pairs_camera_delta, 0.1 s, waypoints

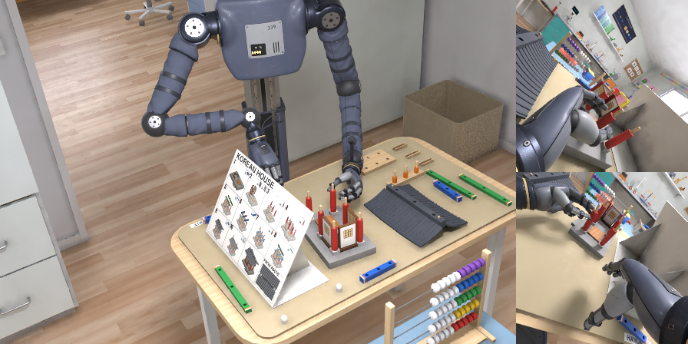R 48 26 2080, 9 83 55, 43 46 -77, 96, tips 15 -12 123, 21 106 124, 4 106 125, -13 107 122, -28 104 102. L 252 64 1968, -76 40 -52, -65 -36 67, 33, tips 15 -23 124, 24 -71 125, 6 -71 125, -10 -40 66, -21 -39 60. Base. Camera 1263, -9 -83 -55

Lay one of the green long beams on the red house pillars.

R: position x=+0 y=+0 z=+0 thumb thumb_x=+0 thumb_y=+0 thumb_z=+0 middle middle_x=+0 middle_y=+0 middle_z=+0 ring ring_x=+0 ring_y=+0 ring_z=+0 | L: position x=+13 y=-8 z=+9 grip=-1 thumb thumb_x=+0 thumb_y=+1 thumb_z=+0 index index_x=+0 index_y=+0 index_z=+0 middle middle_x=+0 middle_y=+2 middle_z=+0 ring ring_x=+0 ring_y=+0 ring_z=+0 little little_x=+1 little_y=+0 little_z=-1 | base forward=+0 left=+0 turn_left=+0.1
